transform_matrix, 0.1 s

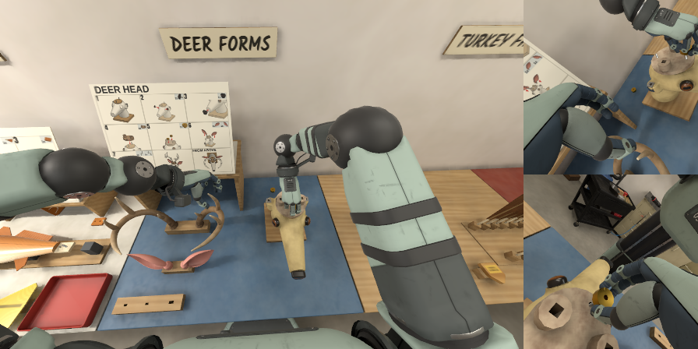R 427 -124 253, -2 -11 -99, -100 2 2, 18, tips 13 24 104, 20 55 105, 4 54 106, -8 36 47. L 411 119 352, -11 -23 -97, -90 43 0, 41, tips 13 -13 105, 20 -66 105, 5 -66 105, -8 -34 55. Base. Head -3 48. Camera 134 -3 750, 66 -4 -75, -5 -100 0
right matrix: -0.021 -1.000 -0.018 0.427 -0.994 0.023 -0.109 -0.124 0.110 0.016 -0.994 0.253; gripper: 0.018; thumb: 0.013 0.024 0.104; index: 0.020 0.055 0.105; middle: 0.004 0.054 0.106; ring: -0.008 0.036 0.047
left matrix: -0.412 -0.905 -0.108 0.411 -0.874 0.426 -0.235 0.119 0.258 -0.003 -0.966 0.352; gripper: 0.041; thumb: 0.013 -0.013 0.105; index: 0.020 -0.066 0.105; middle: 0.005 -0.066 0.105; ring: -0.008 -0.034 0.055
base: 0.000 0.000 0.000
head: -0.054 0.841

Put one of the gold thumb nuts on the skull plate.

right matrix: -0.020 -0.999 -0.027 0.428 -0.995 0.023 -0.101 -0.123 0.102 0.025 -0.995 0.251; gripper: 0.004; thumb: 0.014 0.038 0.100; index: 0.019 0.048 0.103; middle: 0.004 0.049 0.104; ring: -0.008 0.035 0.047
left matrix: -0.412 -0.905 -0.108 0.411 -0.874 0.426 -0.235 0.119 0.259 -0.002 -0.966 0.352; thumb: 0.012 -0.012 0.105; index: 0.019 -0.066 0.105
